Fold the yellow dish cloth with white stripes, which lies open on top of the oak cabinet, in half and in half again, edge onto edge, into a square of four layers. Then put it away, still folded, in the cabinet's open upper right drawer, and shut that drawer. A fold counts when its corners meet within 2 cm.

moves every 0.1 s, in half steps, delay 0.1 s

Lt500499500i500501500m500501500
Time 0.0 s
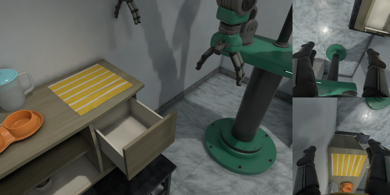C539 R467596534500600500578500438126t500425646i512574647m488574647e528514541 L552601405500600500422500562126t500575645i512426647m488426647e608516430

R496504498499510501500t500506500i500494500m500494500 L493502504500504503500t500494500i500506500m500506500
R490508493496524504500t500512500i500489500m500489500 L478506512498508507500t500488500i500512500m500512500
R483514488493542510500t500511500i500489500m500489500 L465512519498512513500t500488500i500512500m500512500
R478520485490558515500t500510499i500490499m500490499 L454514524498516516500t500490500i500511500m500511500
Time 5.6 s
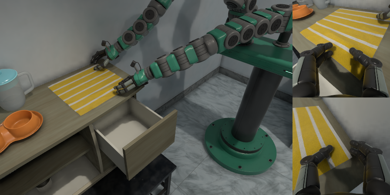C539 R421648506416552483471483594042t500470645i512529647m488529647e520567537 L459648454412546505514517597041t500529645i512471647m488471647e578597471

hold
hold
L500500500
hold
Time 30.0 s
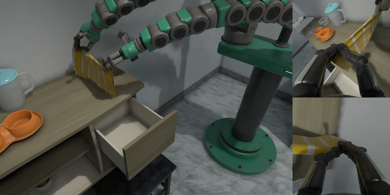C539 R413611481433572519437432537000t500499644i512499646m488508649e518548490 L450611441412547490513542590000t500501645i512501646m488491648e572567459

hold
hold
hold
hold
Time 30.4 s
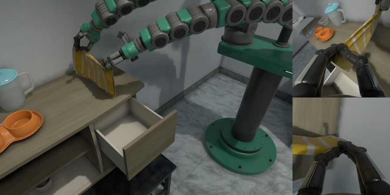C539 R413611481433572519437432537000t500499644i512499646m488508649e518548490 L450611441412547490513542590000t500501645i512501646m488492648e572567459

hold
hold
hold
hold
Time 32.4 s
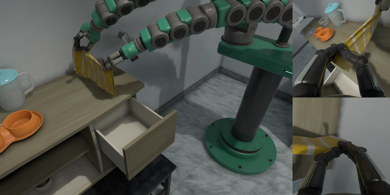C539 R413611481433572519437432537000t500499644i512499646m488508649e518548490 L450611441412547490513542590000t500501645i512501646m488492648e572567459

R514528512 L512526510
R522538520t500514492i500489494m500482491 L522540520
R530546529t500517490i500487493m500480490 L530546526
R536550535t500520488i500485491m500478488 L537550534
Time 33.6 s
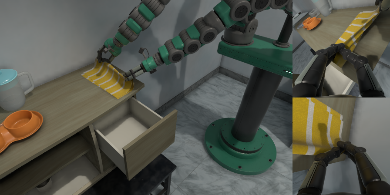C539 R433638500433571519438431537000t500500644i512497645m488508648e523546504 L470639459412547490513542590000t500501645i512501646m488492648e579565467

R528542526 L528540523
R519528520 L519528518
R512518513 L511518512
R507510507 L505510506
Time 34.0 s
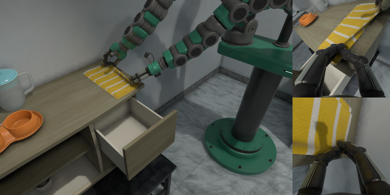C539 R438646504433571519438431537000t500500644i512497645m488508648e524548505 L475646463412547490512542590000t500501645i512501646m488492648e580568470

Rt500520487i500485491m500477487
Rt500515492i500490495m500481491
Rt500511494i500493496m500484493
R499500499
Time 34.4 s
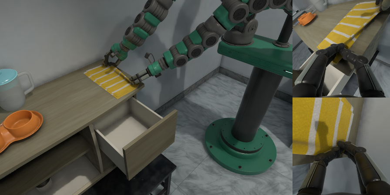C539 R439647504433572519437432537000t500500644i512498646m488508649e524548506 L475647464412547490513542590000t500501645i512501646m488492648e580568470

R493492496 L495492494
R486482488 L488480487
R477466478 L477466478
R466452469 L468452469t500485492i500511494m500516493
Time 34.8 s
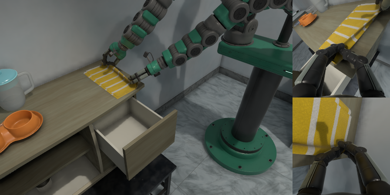C539 R437644502433572519437432537000t500500644i512499646m488508649e523548506 L473644462412547490513542590000t500501645i512501646m488492648e580568470

R459444465 L463444464
R460444461t500514492i500489494m500482491 L460440461t500482490i500513493m500518491
R457442461t500517490i500486492m500480489 L457442458t500480488i500515492m500520490
R456446462t500519488i500484491m500477488 L455440458t500477485i500517490m500522488
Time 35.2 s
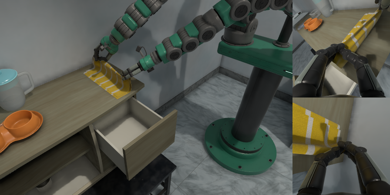C539 R428632495434573519436433538000t500500644i512499646m488508649e522546503 L465632454413548490513542590000t500501645i512501646m488491648e578564465

R453446459t500522486i500483490m500475487 L454446460t500475484i500519489m500525487
R453444459t500524484i500481488m500473485 L456444459t500473481i500520487m500526485
R454446463t500525483i500481488m500472484 L459444459
R457450463i500481488 L463450464
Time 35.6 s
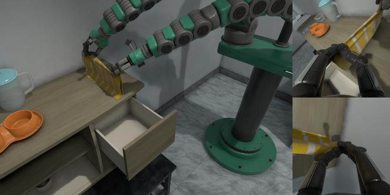C539 R419620486434573519436433538000t500500644i512497645m488508649e520547495 L455621446413548491513541590000t500501645i512503646m488492648e575564461

R470460474 L472460474
R482476484 L484472483
R492488494 L492486491t500475483i500517489m500524487
Li500518489m500525487
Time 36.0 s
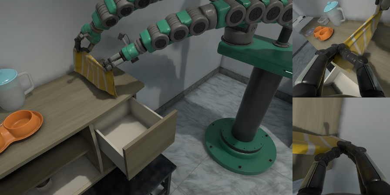C539 R413613481434573519437432537000t500500644i512497645m488508649e518550489 L450613441413548490513542590000t500501645i512503645m488492648e572567459

Rt500522485i500483490m500474486 L500500500i500517489
Rt500518490i500487493m500479489 Lt500481488i500513492m500520490
Rt500512494i500492496m500483492 Lt500486493i500508496m500515493
R500504500t500511494i500492496m500484492 L501502499t500487493i500508496
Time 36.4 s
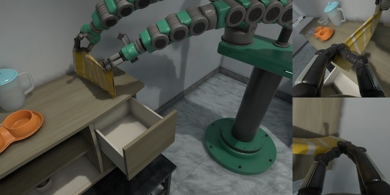C539 R413613481433572519437432537000t500500644i512498645m488508649e518550489 L450613441412547490513542590000t500501645i512502646m488492648e572568459

R501510501t500511494 L503510500
R504518504 L506518503m500515493
R507524507t500513493i500490495m500483492 L508522506
R508526509t500515491i500488493m500481490 L511524509
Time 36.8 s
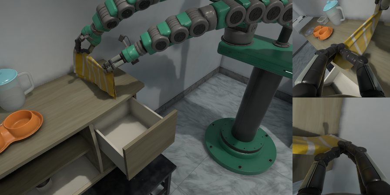C539 R414615482433572519437432537000t500500644i512499646m488508649e518550489 L450616441412547490513542590000t500501645i512501646m488492648e572568459

R507524507t500518489i500485492m500478489 L514524512
R505524506t500520487i500483490m500476487 L517528515
R503526503t500516491i500487493m500480490 L518526516
R503528503t500511495i500492496m500484493 L519524518
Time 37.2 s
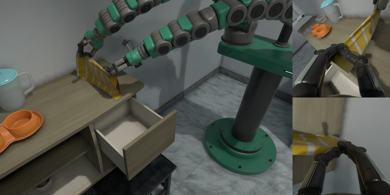C539 R415621483433572519437432537000t500500644i512498646m488508649e518551490 L453621444412547490512542590000t500501645i512501646m488492648e573567460

R505528506 L521524519
R516528517t500511494 L523524525
R533530535 L532532531
R550536547t500514492i500489494m500482491 L539540535
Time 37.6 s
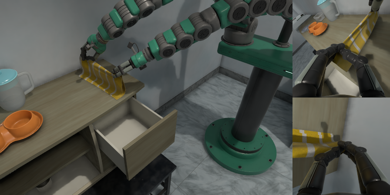C539 R418627486433572520438431537000t500500644i512499646m488508649e519553492 L459627449412547490512542590000t500501645i512501646m488492648e575565462

R561544556t500517490i500486492m500479489 L546546537
R563550556t500519488i500484491m500477488 L546548540
R557552551t500521486i500483490m500475487 L546550540
R547548544t500524484i500481488m500473485 L539548532e509510530
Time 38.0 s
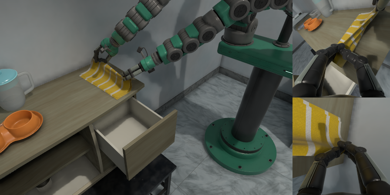C539 R430636496432571519438431537000t500500644i512498646m488508649e522548503 L468637457412547490512542590000t500501645i512501646m488492648e578564466

R539546538t500525483i500480488m500472484 L532546528e505514528
R527536529 L525540523t500485492i500510494m500516493e501512530
R519526520i500481488 L518528513t500487493i500509495m500515493e496506525
R511514512 L510518507e494502522
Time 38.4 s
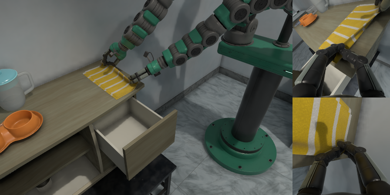C539 R438645503433571519438431537000t500500644i512497645m488508649e523549509 L474645463412547490512542590000t500501645i512501646m488491648e581568469

Rt500522485i500483490m500474486 Le494498520
Rt500518489i500487492m500478488 Le494494517
R500502500t500512493i500491495m500483491 Le492492515
Rt500511494i500492496m500484492 Le492492515
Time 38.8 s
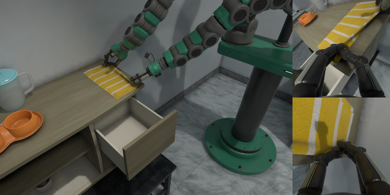C539 R439647504433572519437432537000t500500644i512498645m488508649e523550510 L475647464412547490512542590000t500501645i512501646m488491648e581569470

Ri500492496 Le492494515
hold
hold
R492488494 L493488493
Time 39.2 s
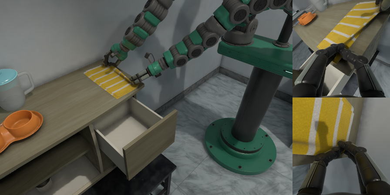C539 R439647504433572519437432537000t500500644i512499646m488508649e523550510 L475647463412547490513542590000t500501645i512501646m488491648e581569470

R483474488 L485474487
R472458477 L474458475
R463444466 L464446465
R457438461t500512494i500490495m500483492 L457438458t500484491i500512494m500517492
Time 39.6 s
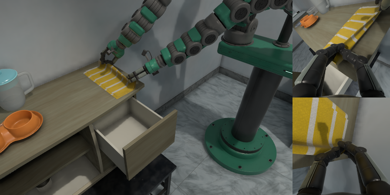C539 R434640500434572519437432537000t500500644i512499646m488508649e523548509 L471640460412547490513542590000t500501645i512501646m488491648e580567468

R450436459t500515491i500487493m500481490 L453434456t500481489i500514492m500519490
R452438458t500518490i500485492m500478489 L452432455t500479487i500516491m500521489
R450438456t500520487i500483490m500476487 L453434456t500477485i500518490m500523488
R452438458t500522485i500482489m500474486 L453434456t500474482i500519488m500525486
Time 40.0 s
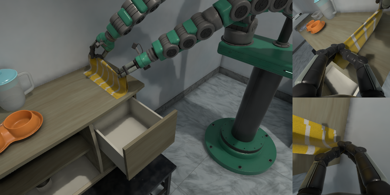C539 R424626492434573519436433538000t500500644i512498646m488508649e522546501 L461627451413548490513542590000t500501645i512502646m488492648e578564464

R454444460t500524483i500480487m500472484 L456442459t500473481i500520487m500526485e481500474
R460456466 L464456465e481506477
R467466474i500481488 L471464472i500519488m500526486
R476480484 L478472480
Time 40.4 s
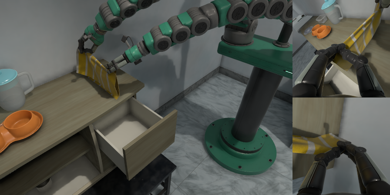C539 R415615484434573519436433538000t500501644i512497645m488508649e520548491 L452616443413548491513542590000t500500645i512503645m488492648e573565460

R488490490 L489488488
L495492494
R497498500t500520488i500485492m500476488 Lt500478486i500515491m500522489
Rt500514492i500490494m500481490 Lt500484491i500511494m500518492
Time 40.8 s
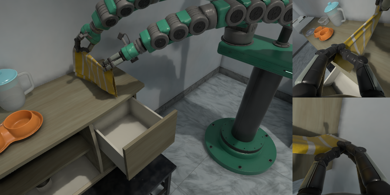C539 R413613481434572519437432537000t500501644i512497645m488508649e518551488 L450613441412547490513542590000t500500645i512503645m488492648e572567458

Rt500510495i500492497m500484493 Lt500487493i500508496m500514493
R499498501i500492496
R499502501 L500504500m500515493
R501510501 L501512501
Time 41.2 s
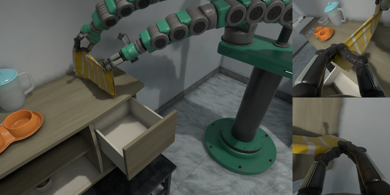C539 R413613481433572519437432537000t500500644i512499646m488508649e518551488 L450613441412547490513542590000t500501645i512501646m488491648e572567458

R504518504 L506518503
R507524507 L508522506
R508526509t500512493i500490494m500483491 L511522509
R508526506t500515491i500487493m500480490 L515526510
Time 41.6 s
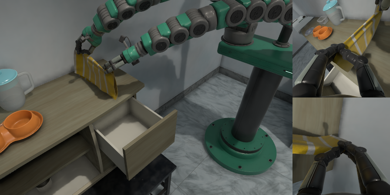C539 R414617482433572519437432537000t500500644i512499646m488508649e518551489 L451617442412547490513542590000t500501645i512501646m488491648e572567458

R506524503t500518490i500485492m500478489 L517526512
R501524501t500517490i500486492 L515522513
R500524503t500511494i500491495m500483492 L514522515
R501522504i500492496m500484493 L512520513
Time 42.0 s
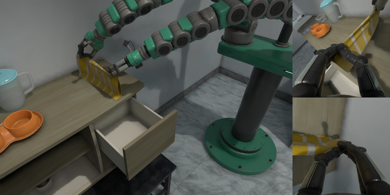C539 R415622483433572519437432537000t500500644i512498646m488508649e519553490 L454622444412547490513542590000t500501645i512501646m488491648e573566459

R505520506 L511518509
R508518509m500484492 L510516507
R508514509 L508514506
Rt500514493i500489494m500482491 L506508503
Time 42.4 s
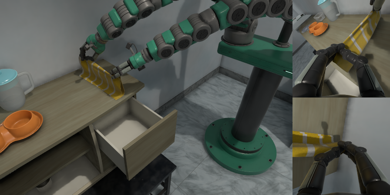C539 R416626485433572520437432537000t500500644i512499646m488508649e519554490 L456626447412547490513542590000t500501645i512501646m488491648e574566460

R501502499t500511494i500491495m500484492
hold
hold
hold
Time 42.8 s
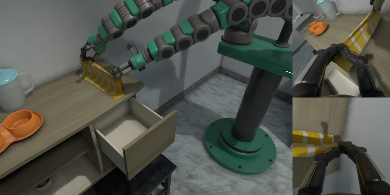C539 R417627484433572519437432537000t500500644i512499646m488508649e519554491 L457627447412547490513542590000t500501645i512501646m488491648e574566460

hold
hold
R503508506 L507508507
R510516510 L514516515
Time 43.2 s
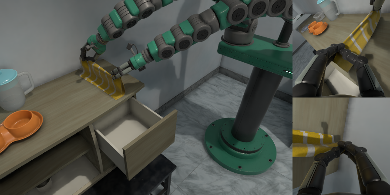C539 R417627485433572519437432537000t500500644i512499646m488508649e519554491 L457627447412547490513542590000t500501645i512501646m488491648e574566460

R515524516 L521524519
R521532519 L525532523
R522536520t500514493i500489494m500482491 L528536523
R519530518t500516491i500486493m500479490 L525530521
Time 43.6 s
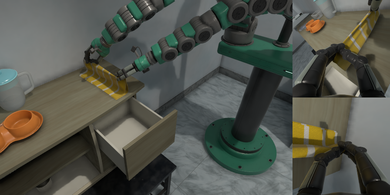C539 R420633488433572519437431537000t500500644i512499646m488508649e520554494 L462633452412547490513542590000t500501645i512501646m488491648e576566463

R517524515t500519488i500484491m500477488 L521524519
R512518510t500521486i500482489m500475486 L518518516
R505510506t500523484i500481488m500473485 L511510509
Rt500519488i500485491m500477488 L503502503
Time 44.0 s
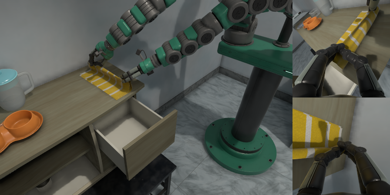C539 R423638491433572519437431537000t500501644i512498645m488508649e521555497 L466638455412547490513542590000t500501645i512501646m488491648e577566465

Rt500513493i500490495m500482491
Rt500510494i500492496m500484492
R500500503499500501500t500511495 L501500501
R507508510494500508500e513510523 L507510507
